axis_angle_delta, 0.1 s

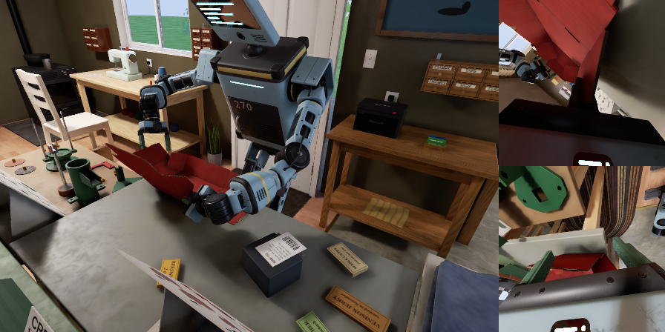R 426 -296 878, 31 41 -86, -95 13 -28, 110. L 587 65 851, -21 -91 -36, 86 1 -52, 3. Base. Camera 1112 695 1424, -72 -50 -48, -58 81 2

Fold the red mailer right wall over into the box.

right position: -0.1 2.1 0.5; rotation: -0.10 -0.84 0.53 0.9
left position: 0.0 0.0 -0.1; rotation: 0.68 -0.21 -0.71 0.2; gripper: 0.0
base: 0.0 0.0 0.0
